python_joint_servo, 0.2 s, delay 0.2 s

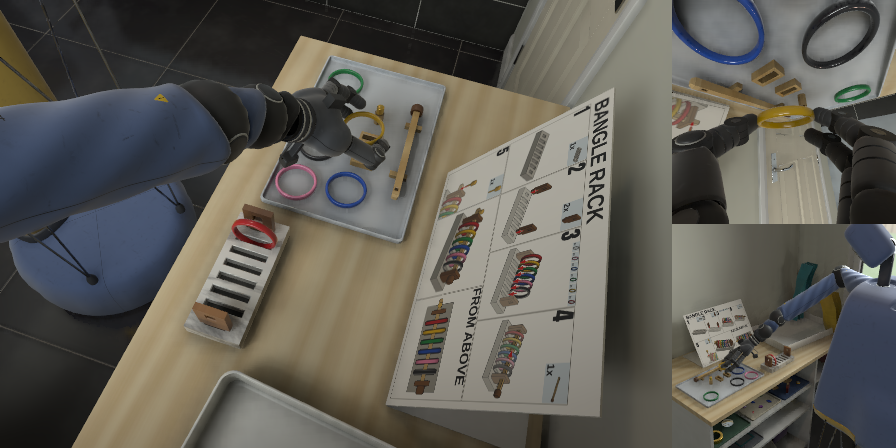R joints 90 38 -117 110 -11 -13 8, 787 61 83, 37 70 -61, -82 56 14, 63, tips 0 -44 174, 15 45 176, -15 39 175. Torso joints 709. Base. Camera 900 -469 678, -13 48 -86, 93 36 6
arm.servo_j([1.563, 0.660, -2.044, 1.925, -0.192, -0.220, 0.132])
arm.gripper.move(0.063)
arm.move_thumb(0.000, -0.044, 0.174)
arm.move_index(0.015, 0.045, 0.176)
arm.move_middle(-0.015, 0.039, 0.175)
torso.move(0.709)
base.move(0.000, 0.000, 0.000)

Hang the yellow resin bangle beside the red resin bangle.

arm.servo_j([1.617, 0.715, -2.019, 1.989, -0.291, -0.222, 0.412])
arm.gripper.move(0.049)
arm.move_thumb(0.000, -0.039, 0.174)
arm.move_index(0.015, 0.037, 0.175)
torso.move(0.703)
